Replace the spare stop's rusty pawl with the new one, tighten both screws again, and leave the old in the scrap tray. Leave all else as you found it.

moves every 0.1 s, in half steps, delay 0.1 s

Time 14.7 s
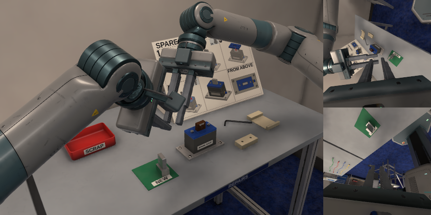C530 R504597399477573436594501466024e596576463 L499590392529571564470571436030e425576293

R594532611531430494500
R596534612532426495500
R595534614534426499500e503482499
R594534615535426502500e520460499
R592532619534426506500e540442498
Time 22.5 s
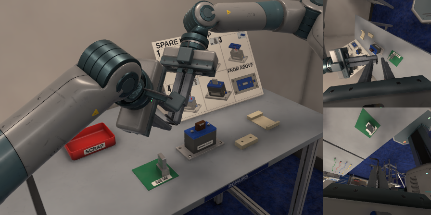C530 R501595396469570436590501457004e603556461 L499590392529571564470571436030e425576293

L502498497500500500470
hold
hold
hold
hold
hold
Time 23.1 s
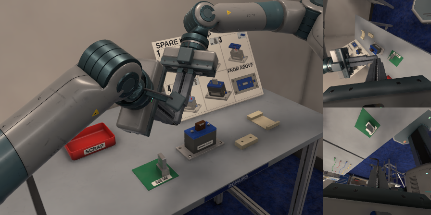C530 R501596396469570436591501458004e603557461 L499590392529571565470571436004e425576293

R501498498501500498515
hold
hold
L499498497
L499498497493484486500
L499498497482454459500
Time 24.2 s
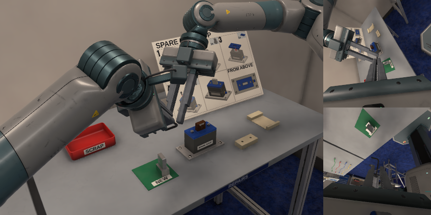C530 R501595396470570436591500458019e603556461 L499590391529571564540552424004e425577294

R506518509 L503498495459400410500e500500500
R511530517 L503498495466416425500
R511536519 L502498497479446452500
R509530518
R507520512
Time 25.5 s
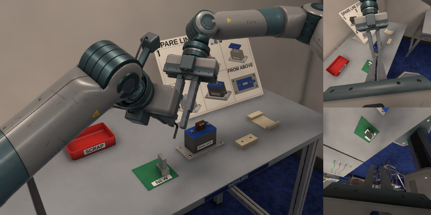C530 R503602400470570436591500458019e606560462 L499590391529571564591500458004e425577294

hold
hold
R501498498500500500480
hold
hold
hold
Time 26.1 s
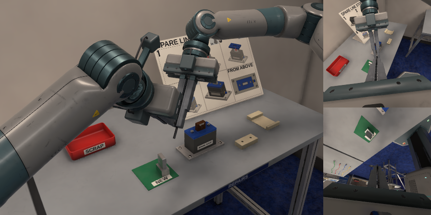C530 R503602400470570435591500458004e606560462 L499590391529571564591501458004e425577294

hold
hold
L502498497501500498520
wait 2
L501498496500500500500
R508510510 L494484484
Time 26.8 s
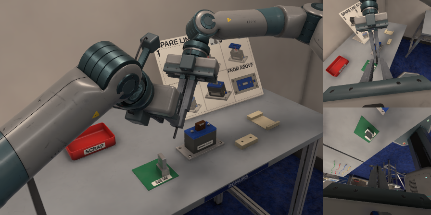C530 R503602400470570435591500458004e606560462 L499590391530571564591500458024e425578294

R519534537 L483460460
R532550560508500496500 L471446432
R541548575521502490500e530500498 L463448411
R546536579535502483500e519472493 L458464397
R548522580545504479500e511456491 L454480392
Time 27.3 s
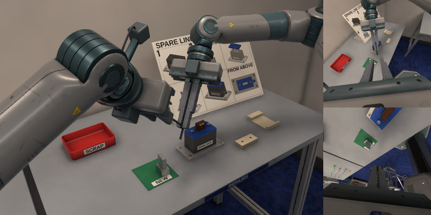C530 R509609412472576441590500457004e612562462 L494582379529571564591500458024e422574281

R549516581549504477500e507454490 L452490389
R550514584549504477500e502454489 L452496391
R553514586549504477500 L454500392
R553512586547504476500 L452500391
R553510586547504476500 L460502409
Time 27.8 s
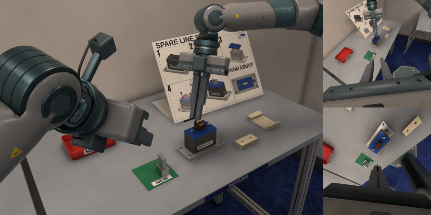C530 R519613429484594470589501455004e614553460 L484581357530571564591500458024e421577256

R553508586548504474500 L475500440
R549512578544504477500 L490500472
R542520567537502481500
R531522547526502486500
hold
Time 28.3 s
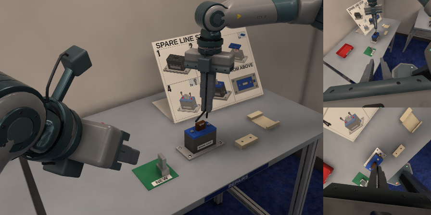C530 R529616444498600496588500453004e613550459 L480581350530571564591500458024e422579246

R509506508
hold
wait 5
L503498499
hold
hold
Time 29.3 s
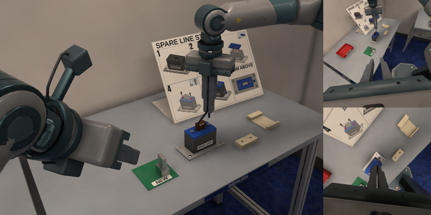C530 R530617445500600499588500453004e613550459 L480581350530571564591500458024e422579247

R499512494
R497524493
R497530493
R498524496
hold
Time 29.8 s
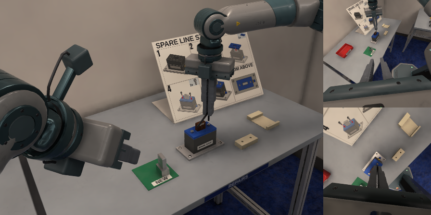C530 R529621444500600499588500453004e612551459 L480581350530571564591500458024e422579247

hold
R501500498
hold
hold
R503502499
R504504498
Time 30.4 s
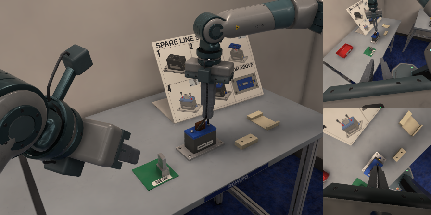C530 R529622444500600499588500453004e612552459 L480581350530571564591500458024e422579247

R504508498
R502508497
R501510498
R501510498e496498499 L501500498
R501508498
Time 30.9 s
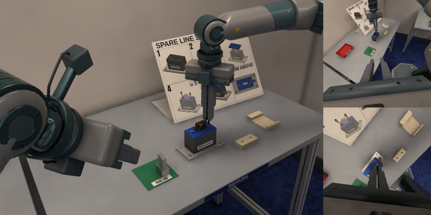C530 R529623444500600500588500453004e612552459 L481581350530571564591500458024e422579247

hold
hold
hold
R504508498500454500500
R507508497500406500500
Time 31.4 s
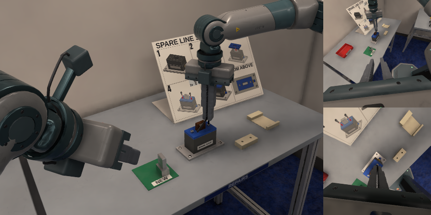C530 R529623444500600500590500456004e612551459 L481582350530571564591500458024e422579247

R509508497500366500500
R511508498498352499500e508520506
R510508499498350499500e507518504
R509508501498350499500e507516504
R509508504498350499500e507520504
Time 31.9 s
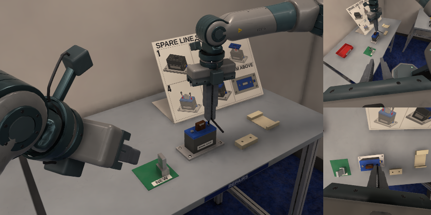C530 R530623444500600500582500558004e613555460 L481581350530571564591500458024e422579247

R507508504498348499500e506524506
R506508506498348499500e504522505
R504508508498348499500e504520505
R503508507498348499500e499518504
R500508507498348499500e499518504
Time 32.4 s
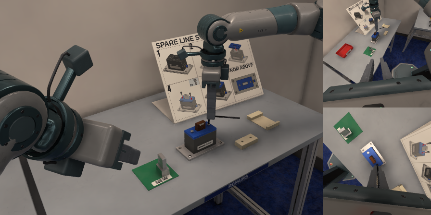C530 R530623445501600500501500600004e614558461 L481581350530571564591500458024e422579247

R498508506500348500500e495516504
R497508505500348500500e495516504
R495508504500348500500e491514503
R493508503498348499500e492516504
R494508501498348499500e491514503
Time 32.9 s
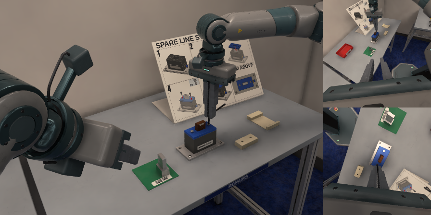C530 R530623445501600501414500551004e614560461 L481582350530571564591500458024e422579247

R493508500498348499500
R492508497500348500500
R493508496500348500500
R494508494500348500500e491514503
R496508492498348499500e491514503
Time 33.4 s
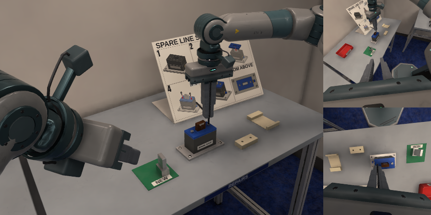C530 R529623445500600501413500450004e612563462 L481581350530571564591500458024e422579247

R497508491498348499500e489510502
R497506491498358499500e491514503
R500496493500412500500e494504501
R501486496500480500500
R503484499500556500500
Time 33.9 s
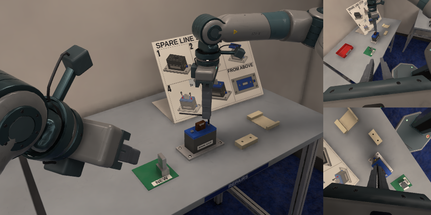C530 R529623445500600501473501404004e611564462 L480582350530571564591500458024e422579247

R505484503500606500500e504486498
R507492504500636500500e508488498
R508496506500648500500e507486497
R508498503500652500500e508490498
R509498501500652500500e504490498
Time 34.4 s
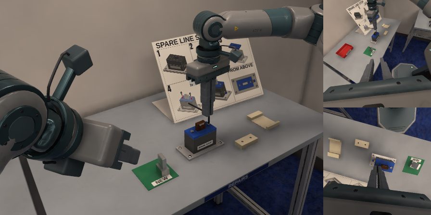C530 R529621445501600501409501458004e612561461 L481581350530571564591500458024e422579247

R508498498502652501500e507488497
R509498497502652501500
R508498496502652501500
R509498494500652500500
R507498493499652502500e502488497
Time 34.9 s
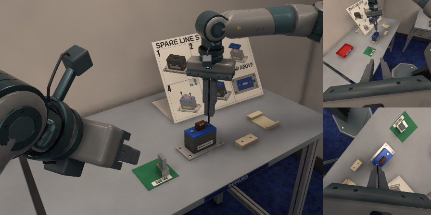C530 R530621445501600501419500559004e614559461 L481581350530571564591500458024e422579247

R506498492500652500500e502484497
R506498492500652500500e502482497
R504498491500652500500e498484496
R502498489500652500500e498484496
R499498490500652500500e495484497
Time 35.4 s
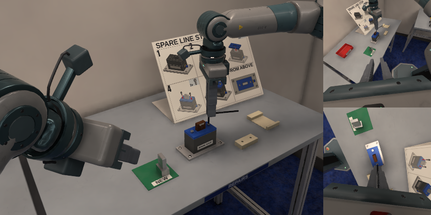C530 R530622445501600499512501599004e614556460 L481582350530571564591500458024e422579247

R497496491500652500500e492484497
R496498492500652500500e492484497
R496498492500654500500e491484496
R494498494500654500500e489482495
R495498497501654498500e486482496
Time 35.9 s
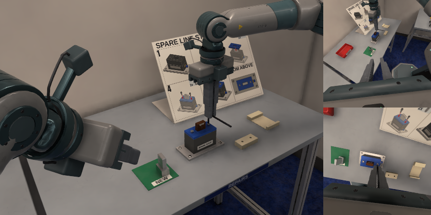C530 R530621444500600499593501538004e614552459 L480582350530571564591500458024e422579247

R494498498501652498500
R493498500500650500500
R493500500500642500500e488486497
R494502501500626500500
R497510501500590500500
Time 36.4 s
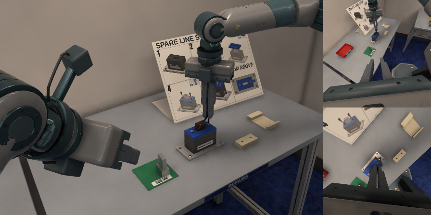C530 R529622444500600499581500441004e612549459 L481581350530571564591500458024e422579247

R500516500
R500514500
R501510498
hold
R501504498500500500500
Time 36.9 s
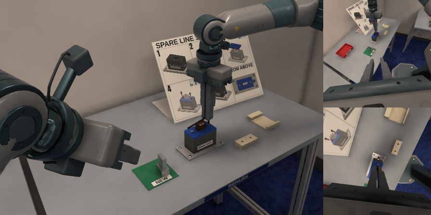C530 R529623444499600500566500425004e612549459 L481581350530571564591500458024e422579247

hold
hold
R504504498500452500500e499504502
R506504494500404500500
R509504494500364500500
R509504497500350500500e504520505
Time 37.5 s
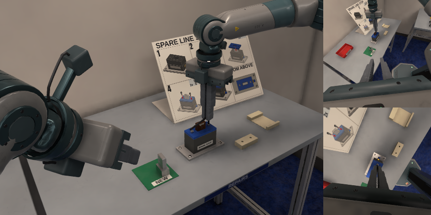C530 R529623444500600500584500446004e612550459 L481581350530571564591500458024e422579247

R509504497497346501500e507520504
R510504499497344501500e507520504
R509504501500344500500e504532508
R508504503500344500500e504532508
R507504504500346500500e504530508
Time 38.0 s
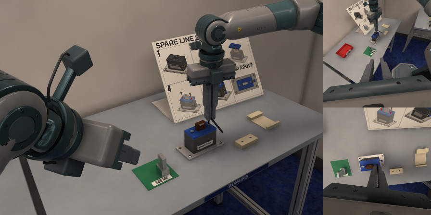C530 R530623444500600500588500547004e613555460 L481581350530571564591500458024e422579247

R506504506497348501500e504524505
R503504507497350501500e504520505
R503504507499350502500
R501504506500350500500
R498504506502350501500e498514503
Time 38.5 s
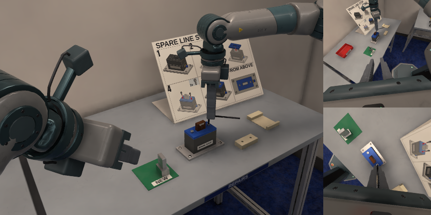C530 R530623445501600499504501600004e614558461 L481581350530571564591500458024e422579247

R497504505500350500500
R495504504499350502500
R493504503499348502500
R492504502499346502500e491514503
R491504499500344500500
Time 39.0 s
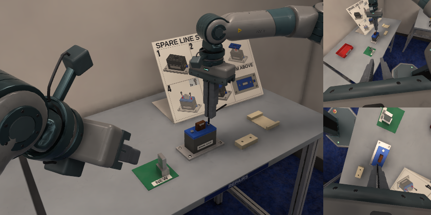C530 R530623445501600501416500554004e614561461 L481582350530571564591500458024e422579247

R492504497500344500500
R492504494498344499500e486512503
R493504493498344499500e491512503
R494504491498344499500e489508502
R495504489500344500500
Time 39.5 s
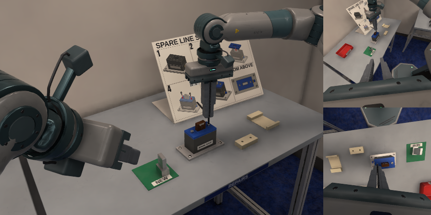C530 R529623445500600501412501452004e612563462 L480582350530571564591500458024e422579247

R497504491498344499500
R498498492498378499500
R499488494498442499500
R501482498500518500500e498490499
R503482502502582501500e504484498
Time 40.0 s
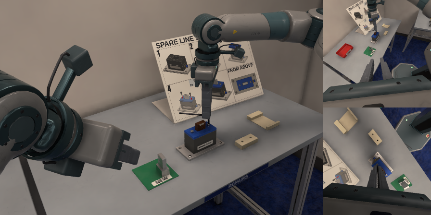C530 R529623445500600500473500404004e610564462 L480582350530571564591500458024e422579247

R505488503502622501500e507482497
R507494504500642500500e504488498
R508498503499650502500e507490497
R508498503499652502500e507490497
R510498499500652500500e507488497
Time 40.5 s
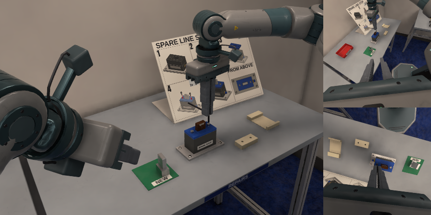C530 R529621445500600501409500458004e612561461 L480582350530571564591500458024e422579247

R510496499500652500500
R509498497500652500500
R508498496500652500500
R509498494500652500500e504490498
R507498493500652500500e502484497
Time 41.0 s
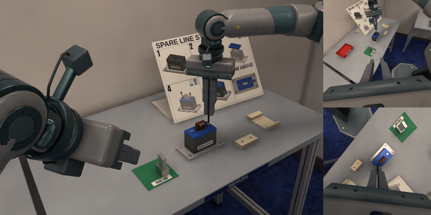C530 R529621445501600500419501559004e614559461 L481581350530571564591500458024e422579247

R506498492500654500500e502484497
R504498491500654500500e498484496
R502498489500652500500e498484496
R499498490500652500500e493482496
R499498490500652500500
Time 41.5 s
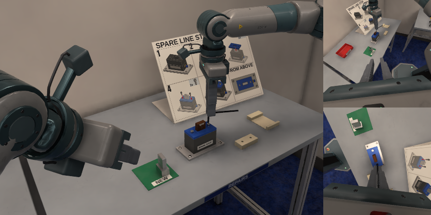C530 R530621445501600499512501599004e614556460 L480582350530571564591500458024e422579247

R497496491500652500500
R496498492501652498500
R494498494501652498500e488482497
R493498496501652498500e489476495
R494498498502652501500e490476493
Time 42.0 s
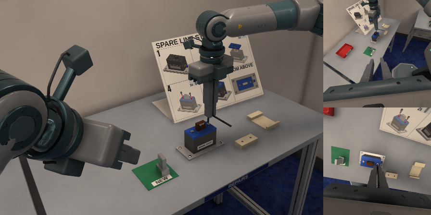C530 R529621444500600499593500538004e613552459 L480581350530571564591500458024e422579247

R494498498500652500500
R494498498500648500500
R494502501500636500500
R496506502500610500500e492488497
R499514502500568500500
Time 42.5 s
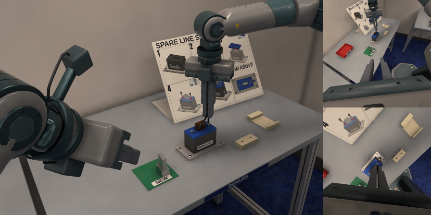C530 R529621444499600500581500441004e612549459 L480582350530571564591500458024e422579247

R501516498500534500500
hold
hold
hold
hold
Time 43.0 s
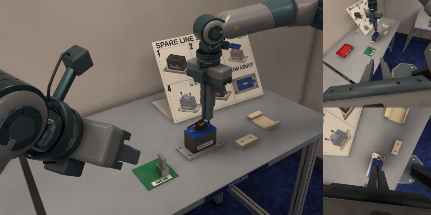C530 R529623444500600500566500425004e612549459 L481581350530571564591500458024e422579247

R504502498500452500500
R506502494500404500500
R508502496500364500500e506520506
R509502497499350502500e507518504
R510502499499346502500e507518504
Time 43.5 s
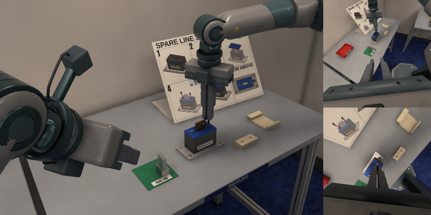C530 R529623444500600500593500464004e612551459 L480582350530571564591500458024e422579247

R510502499500344500500
R509502501500344500500
R508502503500344500500
R507502504500346500500
R506502506499348502500
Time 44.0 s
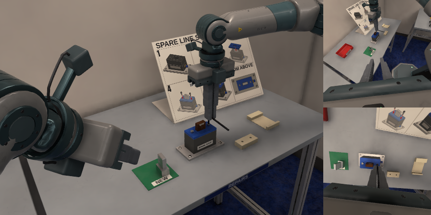C530 R530623444501600500576500565004e614555460 L481582350530571564591500458024e422579247

R503502507499348502500
R501502506500350500500e499520504
R500502507500350500500
R498502506500352500500
R497502505499350502500e496512502
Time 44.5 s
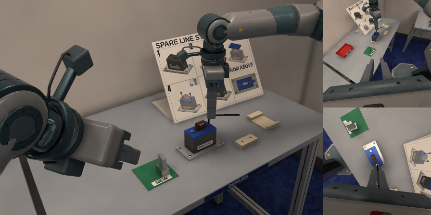C530 R530623445501600500483500599004e614559461 L481582350530571564591500458024e422579247

R495502504499350502500
R493502503499346502500
R492502502500346500500
R491502499500344500500e486510503
R492502497500344500500e489508502
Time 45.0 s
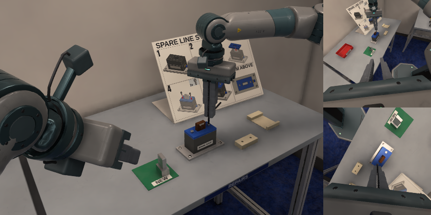C530 R530623446501600501406501535004e613562462 L481581350530571564591500458024e422579247

R493502496499344502500e487508501
R493502493497344501500e491514503
R493502493498344499500e488514504
R494502491498344499500e488516504
R497502491500344500500e491516503
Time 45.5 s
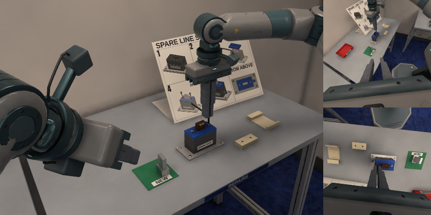C530 R529623445500600501425500434004e611563462 L481581350530571564591500458024e422579247

R498496492500380500500e492508502
R499484494500442500500
R501480498500518500500
R503480502500582500500
R505488503500624500500e504488498
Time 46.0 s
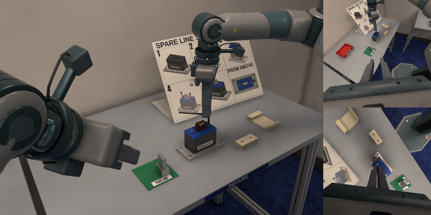C530 R528621445500600500465500406004e610563462 L480582350530571564591500458024e422579247

R507496504500644500500e504488498
R508498503500650500500e507486497
R509498501500652500500e507486497
R510498499500652500500
R511498498500652500500
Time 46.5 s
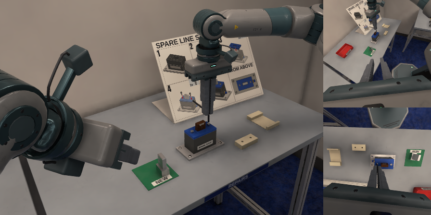C530 R529621445501600500402501478004e612560461 L480581350530571564591500458024e422579247

R509498497502652501500
R508498496502652501500e507488497
R507498493500652500500e502486497
R507498493500652500500e502484497
R506498492500652500500e502484497
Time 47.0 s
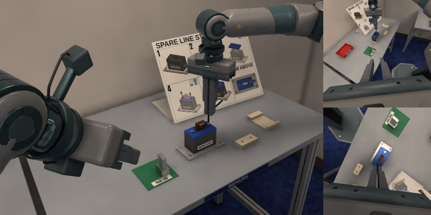C530 R530620445501600500433500574004e614558461 L481582350530571564591500458024e422579247

R504498491500652500500
R502498489500652500500
R499498490500652500500
R499498490500652500500e495484497
R497498491500652500500e493480496
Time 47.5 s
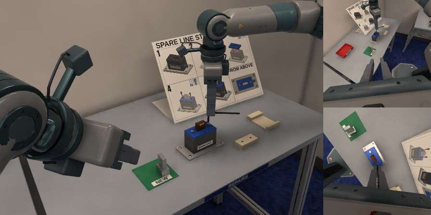C530 R530621445501600499533501595004e614556460 L480582350530571564591500458024e422579247

R496498492500652500500e492478494
R494498494501652498500e491480496
R495498497501654498500e491480496
R494498498500654500500
R494498498500652500500
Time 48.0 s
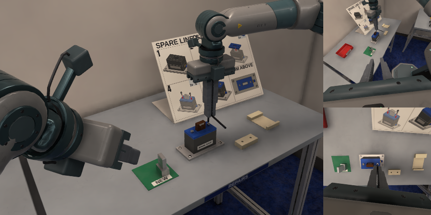C530 R529621444500600499600500507004e613551459 L480581350530571564591500458024e422579247

R494498498500646500500
R494500501500636500500e489482495
R496506502500610500500
R497512501500570500500
R500516500
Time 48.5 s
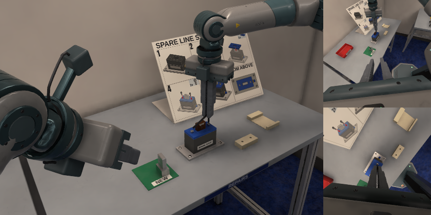C530 R529621444499600499572500431004e612549458 L480582350530571564591500458024e422579247

R501512498
hold
hold
hold
R504500498500452500500
